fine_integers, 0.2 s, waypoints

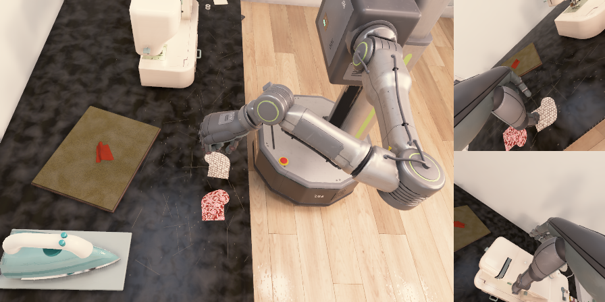R 695 140 438, 0 0 -100, 100 0 0, 114, tips 18 -13 147, 25 124 148, 5 125 149, -15 125 145, -33 123 122. L 527 509 86, 1 1 -100, -99 16 -1, 27, tips 18 -24 148, 18 -87 149, 8 -52 88, -12 -48 79, -25 -46 71. Camera 574 1075 874, -8 -57 -82, -100 0 9
69518,14000,43798,-22208,-22208,46,11420,1775,-1258,14700,2510,12408,14843,469,12464,14913,-1493,12508,14473,-3342,12295,12239,52710,50882,8614,-20215,23875,53,2739,1773,-2412,14791,1800,-8711,14946,768,-5153,8819,-1161,-4789,7856,-2505,-4618,7085

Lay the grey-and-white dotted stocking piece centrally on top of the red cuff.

69578,14088,43756,-22210,-22215,21,11420,1775,-1255,14701,2510,12407,14843,469,12463,14914,-1494,12507,14473,-3343,12294,12239,52266,50852,8607,-20204,24039,-91,2836,1771,-2357,14778,1777,-8750,14883,686,-5156,8850,-1163,-4786,7905,-2475,-4606,7087
